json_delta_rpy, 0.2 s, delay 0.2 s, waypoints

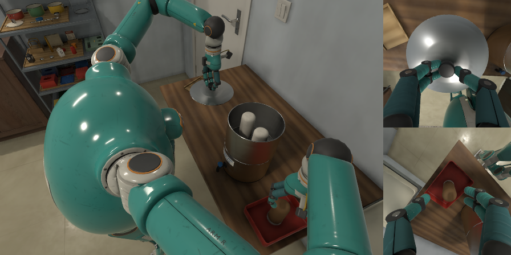R 379 -344 186, 0 0 -100, -68 73 0, 66, tips 0 -42 145, 12 41 147, -12 41 147. L 400 193 224, 0 0 -100, 0 -100 0, 22, tips 0 20 145, 12 -19 147, -12 -18 146. Base. Camera 56 -470 770, 24 63 -74, 93 -38 -3

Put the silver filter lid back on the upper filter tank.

{"right": {"position": {"x": 0.8, "y": -0.7, "z": 0.8}, "rotation": {"roll": 0.3, "pitch": -0.4, "yaw": -0.1}, "thumb": {"thumb_x": 0.0, "thumb_y": -0.3, "thumb_z": -0.1}, "index": {"index_x": 0.0, "index_y": 0.5, "index_z": 0.0}, "middle": {"middle_x": 0.0, "middle_y": 0.2, "middle_z": 0.0}}, "left": {"position": {"x": 0.0, "y": 0.0, "z": 70.0}, "grip": 0.06, "thumb": {"thumb_x": 0.0, "thumb_y": -20.7, "thumb_z": -8.8}, "index": {"index_x": 0.0, "index_y": 17.9, "index_z": -6.4}, "middle": {"middle_x": 0.0, "middle_y": 15.6, "middle_z": -5.9}}, "base": {"forward": -0.1, "left": 0.0, "turn_left": 0.0}}
